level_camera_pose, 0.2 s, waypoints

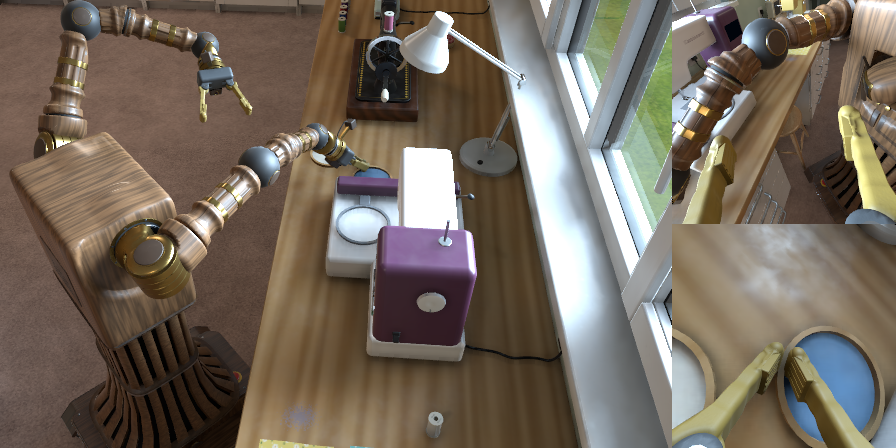R 73 1156 1385, 64 71 29, 49 -9 -87, 4. L -279 896 1279, 32 39 -86, -92 -8 -38, 100. Camera 1954, 0 71 70, 100 0 0
R518789596564571529549491413004 L430724570532539414408492462100

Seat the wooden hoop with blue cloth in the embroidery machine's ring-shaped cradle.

R518785597564571529549492413000
